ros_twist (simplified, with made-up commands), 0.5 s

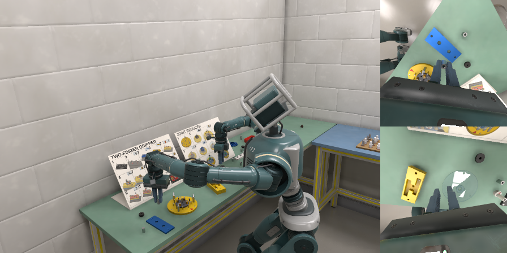R 316 -275 113, 0 0 -100, -19 -98 0, 18. L 537 206 130, 0 0 -100, 100 -1 0, 12. Base. Camera 63 1309 861, 25 -92 -31, -97 -24 -6

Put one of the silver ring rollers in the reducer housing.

right_twist: {linear: {x: -0.102, y: -0.262, z: -0.001}, angular: {x: 0.01, y: 0.01, z: 0.00}}
right_gripper: {position: 0.018}
left_twist: {linear: {x: -0.059, y: -0.138, z: -0.006}, angular: {x: 0.00, y: 0.00, z: 0.00}}
left_gripper: {position: 0.000}
cmd_vel: {linear: {x: 0.000, y: 0.000}, angular: {z: 0.000}}
